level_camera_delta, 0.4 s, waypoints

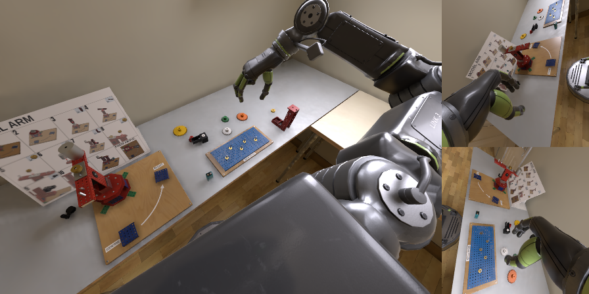R 103 304 417, 0 100 1, -100 0 -7, 54, tips 15 12 125, 24 82 126, 7 81 125, -10 40 66, -22 39 60. L -512 307 -121, 0 100 0, -20 0 -98, 40, tips 15 -19 125, 23 -74 125, 6 -75 126, -10 -40 66, -21 -39 60. Base. Head -30 55. Camera 1390, 0 82 57, 100 0 0

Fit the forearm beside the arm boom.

R501500500500500500501t500499500i500500500m500501500r500500500l500500500 L501500500500500500499t500501500i499499500r500500499l501500500 B494525418
